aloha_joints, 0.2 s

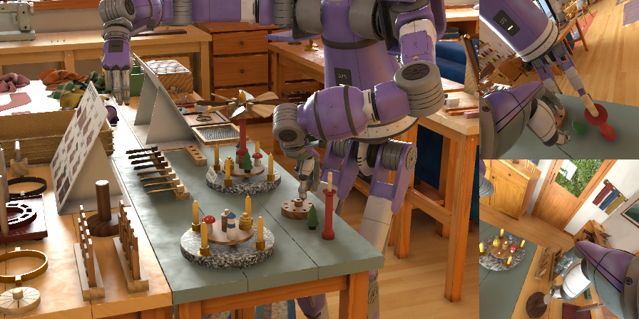R joints 110 53 -85 76 104 -61 -25, 598 -255 328, 0 0 -100, 71 70 0, 27, tips 15 26 125, 23 68 125, 6 68 125, -10 40 66. L joints 85 36 -93 95 105 -84 -106, 339 100 101, 0 0 -100, 95 31 0, 45, tips 15 -17 124, 24 -77 125, 6 -77 125, -10 -40 66. Torso joints 481. Base. Camera 1581 1000 701, -70 -63 -32, -67 75 -2
[1.487, 0.624, -1.616, 1.661, 1.834, -1.463, -1.850, 0.47, 0.015, -0.017, 0.124, 0.024, -0.077, 0.125, 0.006, -0.077, 0.125, -0.010, -0.040, 0.066, 1.917, 0.924, -1.475, 1.322, 1.810, -1.068, -0.437, 0.28, 0.015, 0.026, 0.125, 0.023, 0.068, 0.125, 0.006, 0.068, 0.125, -0.010, 0.040, 0.066, 0.481, 0.000, 0.000, 0.000]

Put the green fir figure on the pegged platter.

[1.474, 0.608, -1.643, 1.627, 1.823, -1.446, -1.891, 0.47, 0.015, -0.017, 0.124, 0.024, -0.077, 0.125, 0.006, -0.076, 0.125, -0.010, -0.040, 0.065, 1.914, 0.923, -1.476, 1.320, 1.811, -1.067, -0.439, 0.28, 0.015, 0.026, 0.125, 0.023, 0.068, 0.125, 0.006, 0.068, 0.125, -0.010, 0.040, 0.065, 0.482, 0.000, 0.000, 0.000]
